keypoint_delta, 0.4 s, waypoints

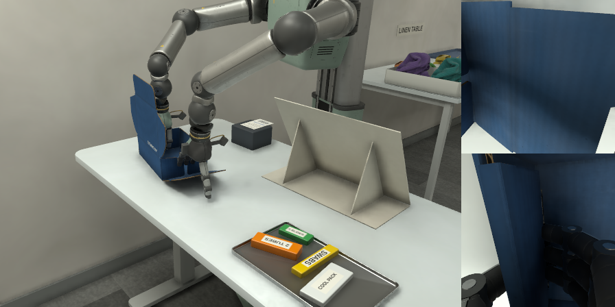R -255 588 1481, -8 99 14, 46 16 -87, 4, tips 0 -11 143, 23 11 145, 0 11 145, -23 11 144. L -95 572 1174, -9 98 18, 45 20 -87, 126, tips 0 88 138, 23 -86 140, 0 -86 139, -23 -86 140. Base. Camera 1361, 1 38 92, 100 -2 0

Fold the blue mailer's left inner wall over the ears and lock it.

R499508500504500496500499504t500519491i500492498m500492498r500493498 L494500510500500500500500500t500500500i500500499r500500500 B499500500
